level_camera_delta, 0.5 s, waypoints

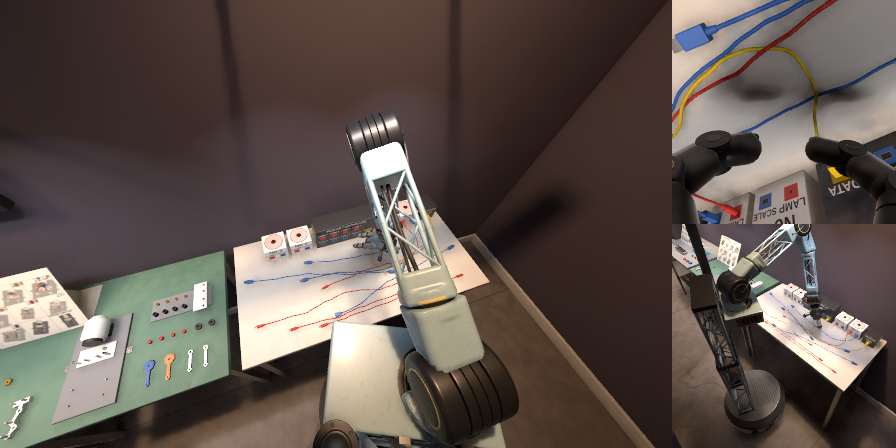R 226 1017 616, 5 96 26, -94 -4 34, 36, tips 0 -31 158, 30 124 157, 0 28 160, -30 123 159. Base. Head 6 53. Camera 1992, 0 80 61, 100 0 0

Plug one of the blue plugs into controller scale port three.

R538500412499569501499t500500500i500500501m500501499r500503498 B500500500
